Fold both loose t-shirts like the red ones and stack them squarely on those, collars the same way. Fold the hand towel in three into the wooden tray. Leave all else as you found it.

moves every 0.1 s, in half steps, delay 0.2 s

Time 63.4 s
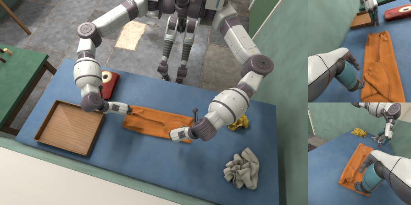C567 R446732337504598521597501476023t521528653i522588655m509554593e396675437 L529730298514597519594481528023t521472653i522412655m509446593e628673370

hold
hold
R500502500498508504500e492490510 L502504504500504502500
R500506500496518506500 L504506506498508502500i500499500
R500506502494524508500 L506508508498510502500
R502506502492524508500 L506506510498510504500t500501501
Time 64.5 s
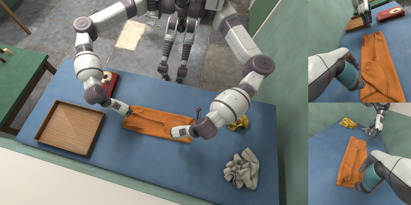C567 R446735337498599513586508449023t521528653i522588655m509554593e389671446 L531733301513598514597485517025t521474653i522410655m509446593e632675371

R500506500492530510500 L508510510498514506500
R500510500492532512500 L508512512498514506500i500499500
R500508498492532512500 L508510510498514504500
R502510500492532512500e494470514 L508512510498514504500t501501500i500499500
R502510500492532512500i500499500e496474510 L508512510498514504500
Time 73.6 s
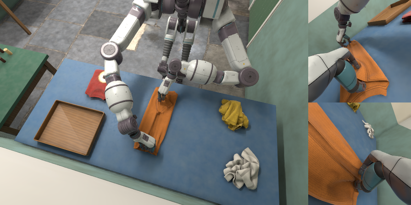C567 R481757280489592464596500471013t521534653i523580654m509554591e430686409 L508756372495599489541512591035t521480653i521404655m509446593e635711381

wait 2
L500502498
L498504498
Li500500499
hold
L500502498t501500500
hold
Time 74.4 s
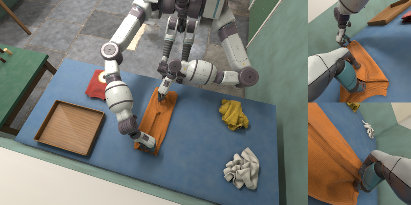C567 R481757280489593464596500471013t521534653i523580654m509554591e430686409 L507756372495599489541512591035t521480653i521404654m509446593e635712381

R500492500i499503501m500500501 L500488498
R500464498t500497500i499505501 L500462498t501500500e496478490
R498444498502502500500t500496501i499505501m500500501 L500442498e494468486
R498442500502506498500t500493500i499507500 L500436500i500500501e494466486
R496456504506512496500t501497500i500503500 L502448496502500502500t500499500e502474492
R488464502508520492500t501497500i500503500 L505458484504502504500t500496500i501504500m500500499e516474499
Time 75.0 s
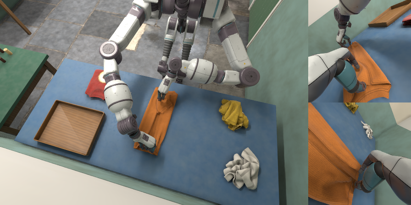C567 R481750280489593465595500470018t521531653i523585655m509554592e429681409 L507748372495599489541512591035t522480653i521404654m509446593e635706379

R480472505512524490500t500499500 L509468466506506504500t500499500i500502500m499500500
R472472509512526490500t500499500 L514472448506508506500t500498500i500503500
R466474513512528490500 L518476431506506506500t500493499i500507499m500500498
R459474517512528488500 L523476415506506506500t499497500i500503500m500500501
R457476519512528488500t500501500i500499500e469470519 L523478401506508506500t500499500m500500501e544472513
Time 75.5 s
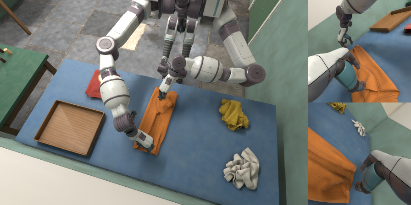C567 R477741282489596475588497452023t521528653i522588655m509554592e424675411 L509738364491599493544510589032t522478653i522406655m508446592e642700380

R453482518514530488500 L524480391506508508500t500496500i500505500m500500499e540474513
R455482517514530488500 L520484387508506508500t500500501i500501500m500500501e524478507
R457486517514530490500 L516490386508506508500t500501500e512486502
R466490513512530490500i500499500 L506492392506508508500t500495499i501505499m500499500e496490496
R472492509512530488500 L497498400504508508500t500498500i500501500m500499500e484498491
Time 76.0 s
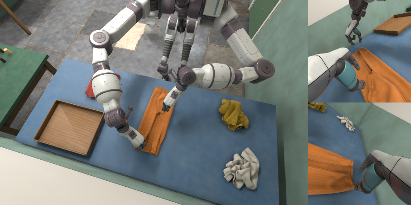C567 R466736287495599489572496431022t521528653i523588655m509554592e417668416 L514733339486599500549507587024t522473653i522412655m508446592e649695382

R482496505512530488500t500502500i500498500 L487502410504506506500t500498500e470502485
R492500502510530488500t500501500i500499500 L479510415504506504500t500494499i500505499m500500499e461504481
R498504498506530486500i500499500 L473512417504506504500t500498500i500502500m500500501e453506478
R500510500504530486500t500501500 L469516421504506502500t500497500i500503500m500501500e445506476
R500512498504530486500i500498500 L465518423502504502500t500502501i500497501m500500501e441506476
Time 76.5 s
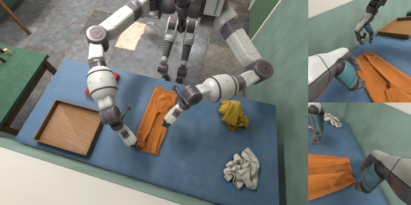C567 R461735289503600499551498414020t522530653i523586655m509554592e414665418 L512733315481598506555505584018t522469653i523415654m508445592e641694378

R502514500504530488500t500505499i500495499m500500499 L462520427502504502500t500499500i500500501e437506476
R504516498504528488500t500501500i500499500m500500501 L462522429502504502500t500495499i500504499m500500498e435508478
R504516498502528488500 L462524431502506502500t500499500i500501500m500500501e431508480
R504518500502526488500t500499500i500501500 L464522433502504502500i500501500m500500501
R504516500502524488500 L466520437502504502500
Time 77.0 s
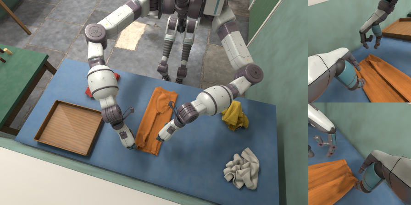C567 R462738289515599501526497404016t522532653i523583655m509554592e413663420 L503737296480597511558503581015t522467653i523416654m509446591e624696372

R504516500504524488500i500499500 L468520441502504502500
R504512498502522490500t500504499i500496499m500500498 L470518443502504502500
R504510500502516494500t500500501i500501500m499500500 L479514457
Rt500503500i500497500m500500499 L489508478
Rt500505499i501495499m500500496 L498504496
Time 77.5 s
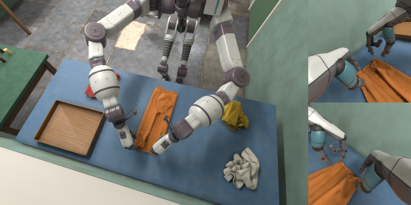C567 R464742289525597499505498400015t522533652i523582654m509554592e413661420 L495741281478596515562501579017t521468653i523416655m509446593e607697369

R500498500500500500500t500499500i500501500m500500501
hold
Rm500500503
hold
R500502498
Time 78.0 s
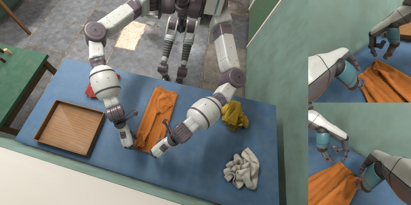C567 R464742289526597499503499400015t522533653i523583654m509554593e413661420 L494742279478597515562502579017t521468653i523416655m509446593e606697369

hold
hold
R498500500
hold
L500500500500502500500
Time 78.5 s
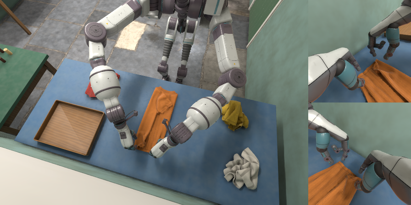C567 R464742288526597499503499400017t521532653i523584654m509554593e413661420 L494742279478597515562502579017t521468653i523416655m509446593e606697369

R502504498500492500500 L500504498500508500500
R502510498500484500500 L500510496500512500500
R502518496500478500500 L498516494502516500500
R500520496500474498500 L498516494502518500500
R502518496500472498500 L498516494500520500500
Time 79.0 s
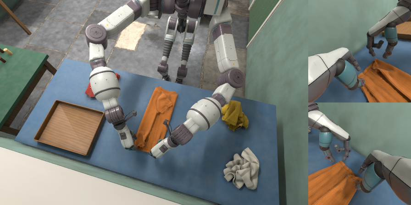C567 R464744288525597502513498401017t521532653i523584654m509554593e414666419 L494744279480597516567502574017t521468653i523416655m509446593e604698369

R502518496500472500500 L500516494500522500500
R504518496500472500500e525538483 L498516496500522500500
R504520496500472500500e529536481 L500516494500520500500
R504518496500472500500e533534479 L498518494500520498500
R504516494500474500500e537532477 L498516494500520498500
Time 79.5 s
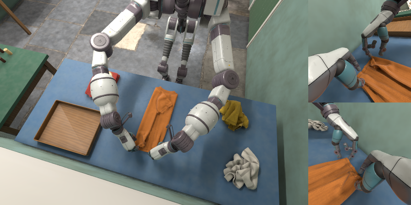C567 R465749287524597508537498407017t521532653i523584654m509554593e418678416 L494748278483596520580502560017t521468653i523416655m509446593e596700368

R504516496500476500500e539526475 L498512494500518500500
R502516496500480500500 L502512494500516500500
R502514498500486500500 L500512498
R500514500 L500516500
R498516500 L500516500
